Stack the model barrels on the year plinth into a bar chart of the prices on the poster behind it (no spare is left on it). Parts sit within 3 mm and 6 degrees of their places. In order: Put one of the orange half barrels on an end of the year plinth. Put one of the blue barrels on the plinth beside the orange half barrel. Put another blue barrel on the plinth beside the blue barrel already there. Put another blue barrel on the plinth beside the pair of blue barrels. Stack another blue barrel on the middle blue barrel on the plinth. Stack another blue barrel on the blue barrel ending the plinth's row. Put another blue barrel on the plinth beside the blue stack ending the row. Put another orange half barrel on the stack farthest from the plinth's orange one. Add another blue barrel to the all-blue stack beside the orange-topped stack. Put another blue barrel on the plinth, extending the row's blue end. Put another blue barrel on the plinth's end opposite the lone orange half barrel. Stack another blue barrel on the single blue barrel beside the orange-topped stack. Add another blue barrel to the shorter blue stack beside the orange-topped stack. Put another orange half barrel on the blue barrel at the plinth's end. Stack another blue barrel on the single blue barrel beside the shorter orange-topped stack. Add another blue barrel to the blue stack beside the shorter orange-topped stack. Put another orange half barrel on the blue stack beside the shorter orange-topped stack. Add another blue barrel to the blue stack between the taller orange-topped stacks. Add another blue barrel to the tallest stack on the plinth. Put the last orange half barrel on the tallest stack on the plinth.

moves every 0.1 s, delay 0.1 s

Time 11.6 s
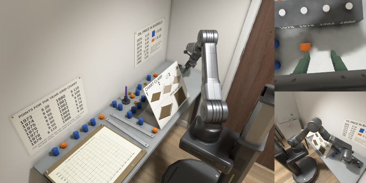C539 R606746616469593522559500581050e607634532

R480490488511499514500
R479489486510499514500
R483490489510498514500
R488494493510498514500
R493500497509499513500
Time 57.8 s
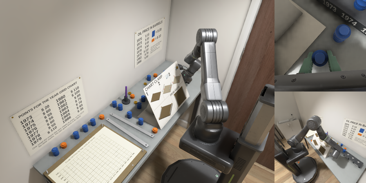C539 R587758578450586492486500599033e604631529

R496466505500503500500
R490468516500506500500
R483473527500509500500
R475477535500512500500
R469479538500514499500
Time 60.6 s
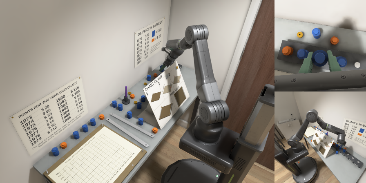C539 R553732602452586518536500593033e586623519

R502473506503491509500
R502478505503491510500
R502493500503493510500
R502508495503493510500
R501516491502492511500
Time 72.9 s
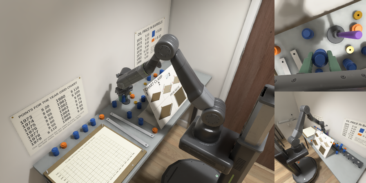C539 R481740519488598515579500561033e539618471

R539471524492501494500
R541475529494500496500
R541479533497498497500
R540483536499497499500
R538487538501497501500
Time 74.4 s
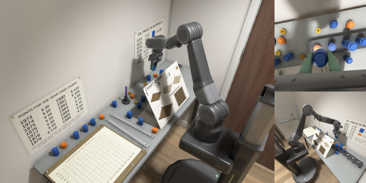C539 R537717583487599511566501575033e571613500

R535502544502496502500
R536506542502497503500
R537510538503497503500
R536513533504498503500
R529515526504499503500
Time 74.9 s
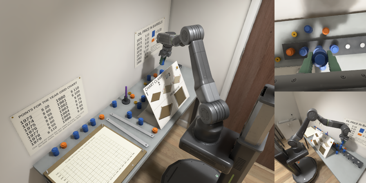C539 R556720607482597513560501580033e579622515

R522517519503499503500
R512516510
R505512502
R500506498
R500501498
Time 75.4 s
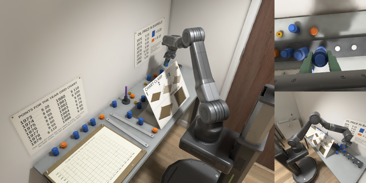C539 R564729615478596516559500580033e583628523

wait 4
R499498498
hold
hold
hold
R501508499
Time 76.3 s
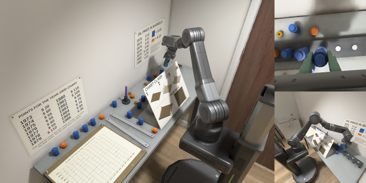C539 R563729614478596516560500580033e583628523

R501517499
R502522500
R502522500
R501517499
R500512499
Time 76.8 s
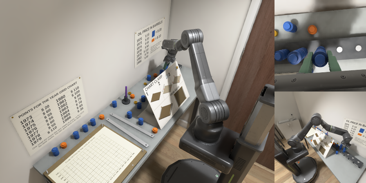C539 R564738615478596515560500580033e583632526

R500508499
R501506500
hold
hold
hold
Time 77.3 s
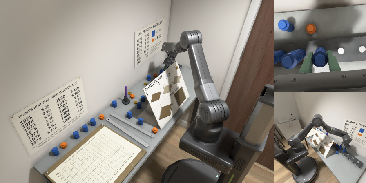C539 R564742615478596516560500580033e582635528

R500500499500500499517
hold
hold
hold
hold
hold
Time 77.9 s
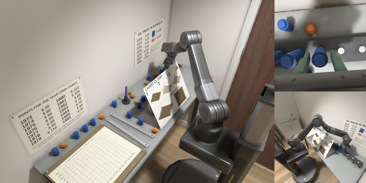C539 R564743615479597515560500580050e582635528

R500492498
R500482498
R499474499
R496471499
R489477498
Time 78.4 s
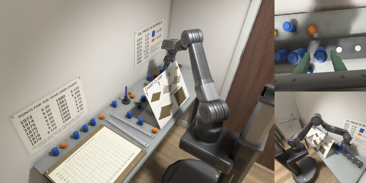C539 R564735615479597516560500580050e583632526

R481487495
R470498492
R459506490
R452512488
R451516487
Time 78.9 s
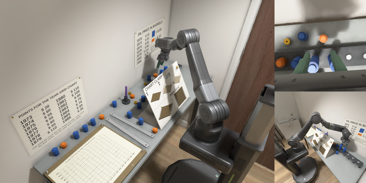C539 R548732612479597515560500580050e576630523

R457520489
R467524492
R479523495
R490518498
R496510499
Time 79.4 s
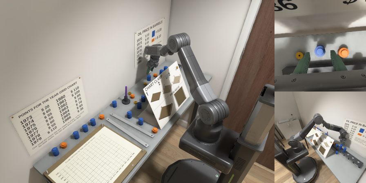C539 R530744607480597515560500580050e564637523

hold
R500499499
R501498499500501500500
R501499499
hold
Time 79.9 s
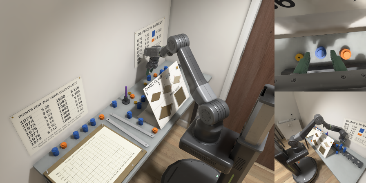C539 R529746608479597515560500580050e563639524

R500504499
R500511499501499500500
R500519499
R500524500
R501524500
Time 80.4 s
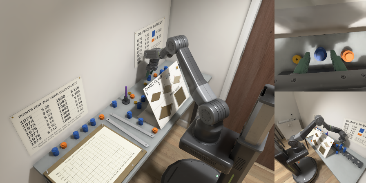C539 R529753608479597516560500580050e563641525

R501518499
R501511499
R500505499
hold
hold
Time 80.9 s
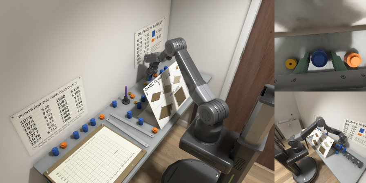C539 R530760608479597516560500580050e561646528

R500499499500500501460
R500499499500500501460
R501499499500500500460
hold
hold
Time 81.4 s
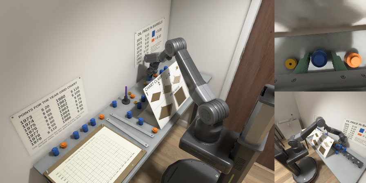C539 R530760608479596516560500580041e562647528

R500499499500500500467
hold
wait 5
R501490498
R502479498
R504467501
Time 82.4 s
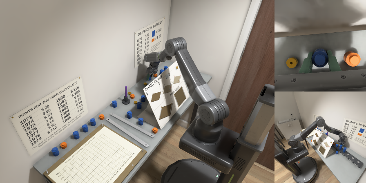C539 R530758608479596516560500580033e562646528

R507461504
R515458509
R525459514
R533462519
R537467522
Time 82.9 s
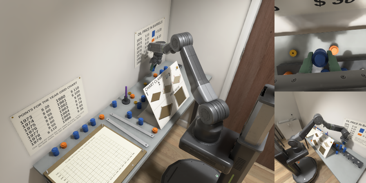C539 R538737613479596516560500580033e568637524

R540474522501500501500
R544482520
R547491517
R547500514500501499500
R539509509
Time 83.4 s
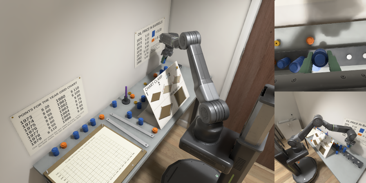C539 R562728625478596516560500580033e581636529

R529516505
R519523502
R511527501
R505522499
R502514498
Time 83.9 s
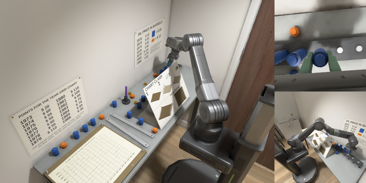C539 R574739628479596516560500580033e587641534

R501505498
hold
R500499498
hold
R500500499
R500505499
R501512499499500500500
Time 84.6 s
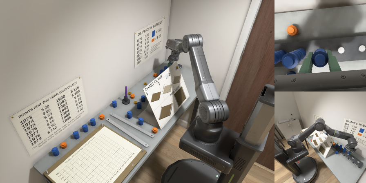C539 R574742628479596516560500580033e587643535

R501517499
R500518499
R500515499
R500510498
R501506499
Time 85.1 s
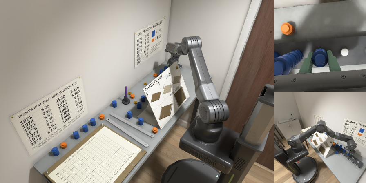C539 R574751628479597515560501580033e587648538

R501505499
hold
hold
R500499499
hold
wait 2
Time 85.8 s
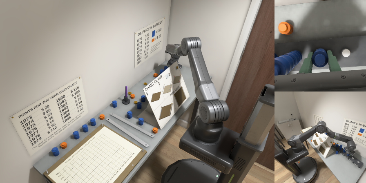C539 R574753628479597515560501580033e587649539

R500499499500500500517
hold
hold
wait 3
R500495499
R500485499501500499500
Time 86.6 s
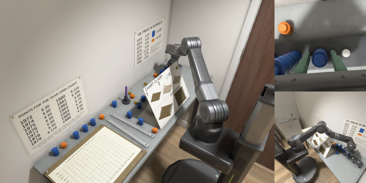C539 R574753628479597515560501580050e587649539

R499473500
R497462503
R492459506
R484466509
R476478507501501501500
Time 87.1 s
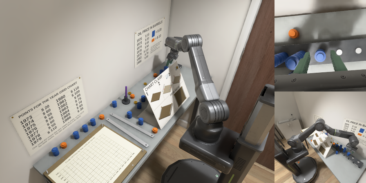C539 R571736631480597516560499580050e586643535

R470492500
R465502491500500500500
R461514482500499499500
R462522478
R469525479500499500500
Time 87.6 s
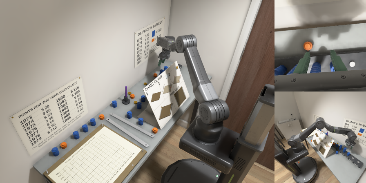C539 R553737627480597516560499580050e578643533

R479523484
R489519491
R496512496
R499505498
hold
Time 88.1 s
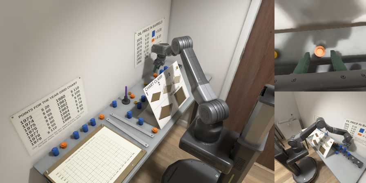C539 R545748621480597516560499580050e572645532

hold
R500507499
R499515499499500501500
R499521499
R500522498
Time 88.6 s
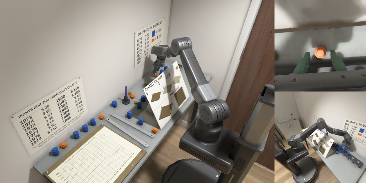C539 R545752621479597515560501580050e571648533

R500519498
R499513499
R500506499
R501502499
R501500499
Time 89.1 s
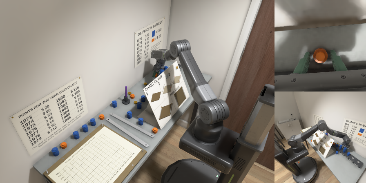C539 R545760621479597515560501580050e570653535

hold
R500499499501500500460
R500499499501500500460
R500499499500500500460
hold
hold
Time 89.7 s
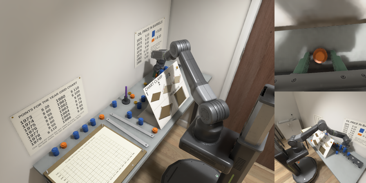C539 R545761621479596515560500580050e570653535

R500498498500500500467
hold
hold
hold
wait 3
R501488499
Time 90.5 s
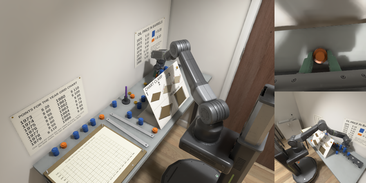C539 R545761621479597515560501580033e570653535

R502476499
R503462499
R505454499
R509449496501500501500
R514448493
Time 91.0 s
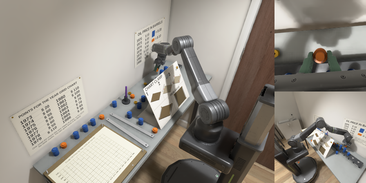C539 R546743621479596516560500580033e572644532

R522450491
R529455489500500500500
R532464489
R529472490
R520484492499500499500
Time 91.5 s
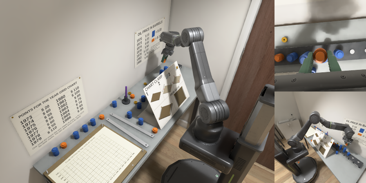C539 R560720617478596517560500580033e582628522

R511494494
R505503497
R502508498
R501507498
hold
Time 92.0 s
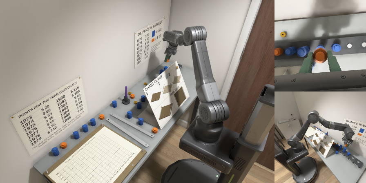C539 R565720615478596516560500580033e585625521

hold
hold
R500507498
R500516498500500499500
R500522498
R501522498500500500500
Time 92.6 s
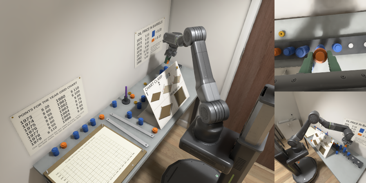C539 R565724615479597516560500580033e584627522

R501517498
R500510499
R500507499
R500505499
hold
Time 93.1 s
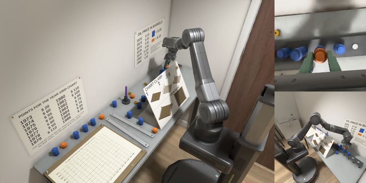C539 R565732615479596516560500580033e584630525

hold
R500500498
R499496498
R498495498
R498497498
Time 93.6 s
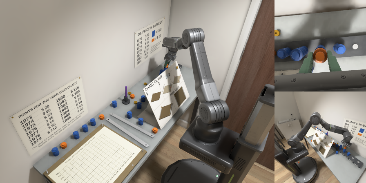C539 R565731615479597515560500580033e584630524

R499504498
R499508499
R499506498
hold
hold
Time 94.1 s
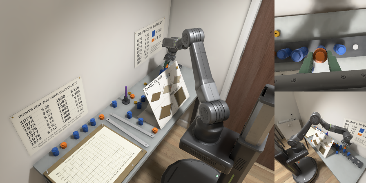C539 R564732615479596516560499580033e583630524

R499501499
R499496499
R500495499
R501497499
R501503499
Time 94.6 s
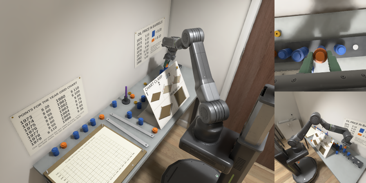C539 R564731615479597515560500580033e583630524

R500508500
R500506499
hold
hold
R500500498
R500496498
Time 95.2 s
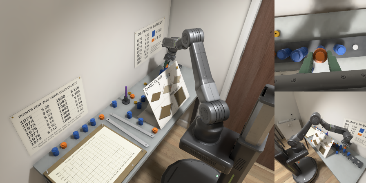C539 R564732615479596516560500580033e583630525

R501495498
R501496498
R502503498
R501508499
R501506499
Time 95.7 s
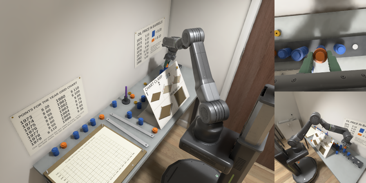C539 R565732615479597515560500580033e583630524

hold
hold
R500500499500500500517
hold
hold
hold
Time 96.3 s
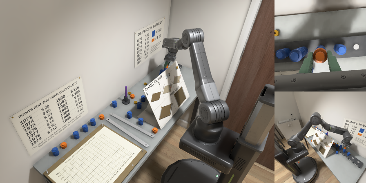C539 R565733615479596515560500580036e583630525

hold
hold
R500497498
R501488498
R500478497
R496470493
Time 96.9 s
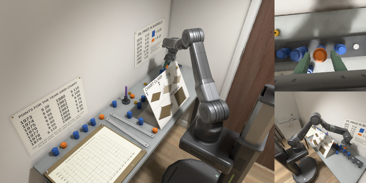C539 R565732615479597515560500580050e584629524

R489468488
R479470478500500499500
R471476469499500499500
R465481465
R462486464
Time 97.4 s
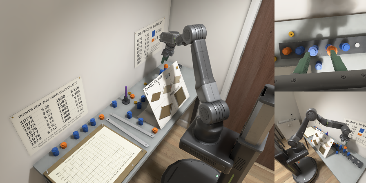C539 R557717606480597515560500580050e581620514

R460490462
R460493461500499499500
R461496461
R461497462499500500500
R462497461
